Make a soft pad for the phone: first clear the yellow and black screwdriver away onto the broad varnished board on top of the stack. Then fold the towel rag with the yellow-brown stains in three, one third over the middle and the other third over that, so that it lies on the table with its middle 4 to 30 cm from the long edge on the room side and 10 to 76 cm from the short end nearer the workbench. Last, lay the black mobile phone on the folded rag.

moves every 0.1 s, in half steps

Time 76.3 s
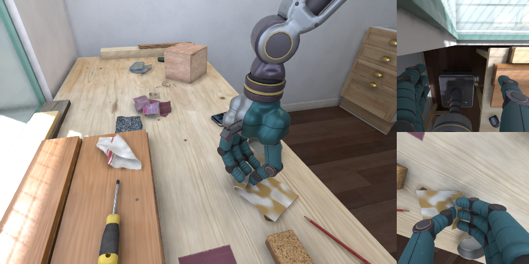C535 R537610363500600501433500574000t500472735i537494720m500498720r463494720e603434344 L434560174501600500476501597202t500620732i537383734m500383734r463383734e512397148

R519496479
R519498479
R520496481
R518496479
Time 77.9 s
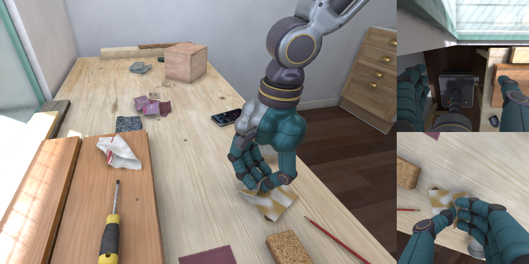C535 R544610356500600501433499574000t500472735i537494720m500498720r463494720e606431342 L434560174501600500476500597202t500620732i537383734m500383734r463383734e512397148

hold
hold
hold
hold
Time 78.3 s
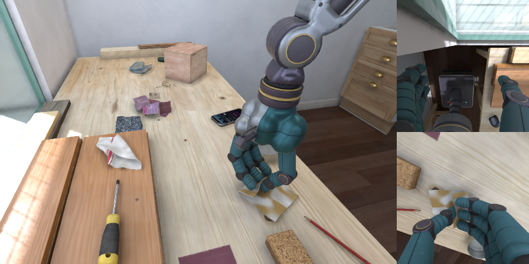C535 R544610356500600501433499574000t500472735i537494720m500498720r463494720e606431342 L434560174501600500476500597202t500620732i537383734m500383734r463383734e512397148

hold
hold
hold
hold
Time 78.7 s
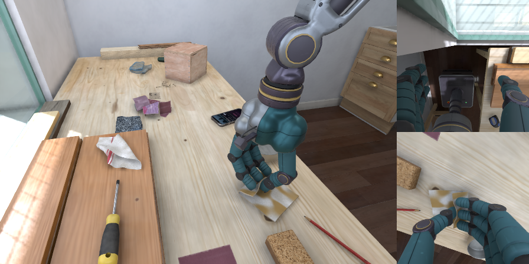C535 R544610356500600501433499574000t500472735i537494720m500498720r463494720e606431342 L434560174501600500476500597202t500620732i537383734m500383734r463383734e512397148

hold
hold
hold
hold
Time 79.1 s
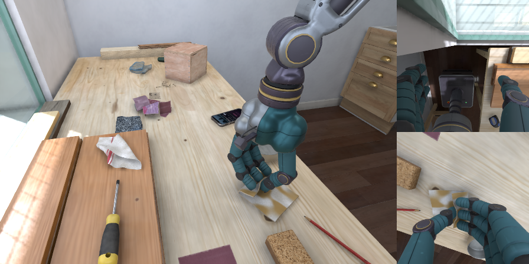C535 R544610356500600501433499574000t500472735i537494720m500498720r463494720e606431342 L434560174501600500476500597202t500620732i537383734m500383734r463383734e512397148

R505496495
R508496490e496500501
R512496489e498496499
R512496489
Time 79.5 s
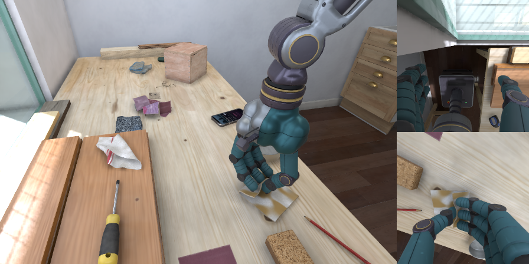C535 R545610355500600501433499574000t500472735i537494720m500498720r463494720e606430342 L434560174501600500476500597202t500620732i537383734m500383734r463383734e512397148

hold
hold
hold
hold
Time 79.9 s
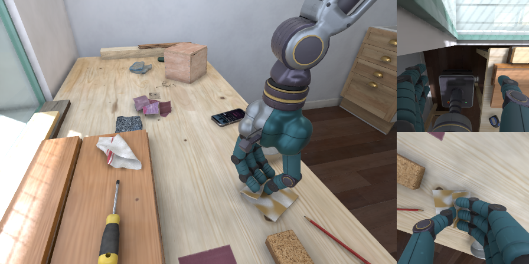C535 R545610354500600501433499574000t500472735i537494720m500498720r463494720e606430341 L434560174501600500476500597202t500620732i537383734m500383734r463383734e512397148

hold
hold
hold
hold
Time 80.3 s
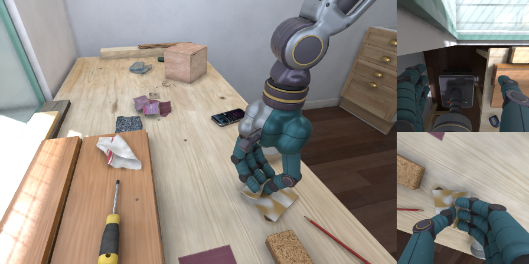C535 R545610354500600501433499574000t500472735i537494720m500498720r463494720e606430341 L434560174501600500476500597202t500620732i537383734m500383734r463383734e512397148

R505498495
R508498492
hold
hold
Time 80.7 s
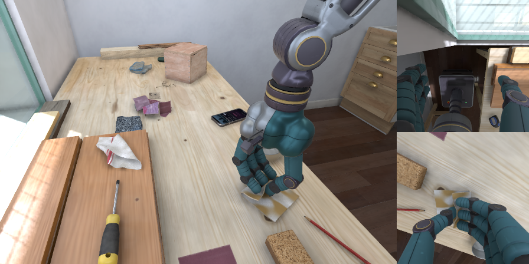C535 R546610353500600501433499574000t500472735i537494720m500498720r463494720e607430341 L434560173501600500476500597202t500620732i537383734m500383734r463383734e512397148

hold
hold
hold
Rt500502497
Rt500492497
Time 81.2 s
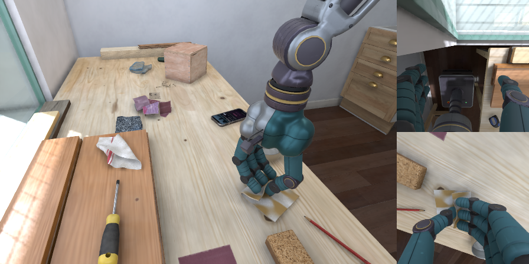C535 R546610353500600501433499574000t500472735i537494720m500497720r463494720e607430341 L434560174501600500476500597202t500620732i537383734m500383734r463383734e512397148

Rt500491497
Rt500489498
Rt500486499
Rt500484500
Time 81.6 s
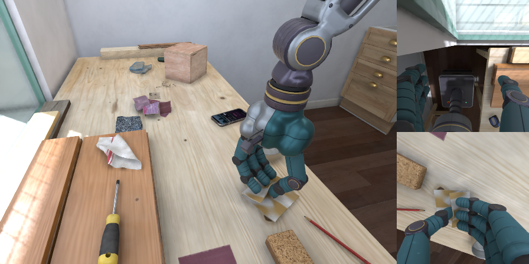C535 R546610353500600501433499574005t500459732i537494720m500492718r463494720e607430341 L434560174501600500476500597202t500620732i537383734m500383734r463383734e512397148

Rt500483500
Rt500487500
hold
hold
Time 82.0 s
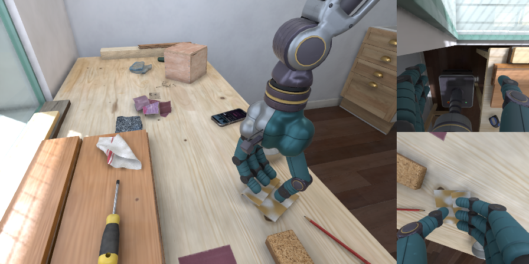C535 R546610353500600501433499574020t500443732i537494720m500492718r463494720e606430341 L434560174501600500476500597202t500620732i537383734m500383734r463383734e512397148

hold
hold
R505474495
R508454492500496500500
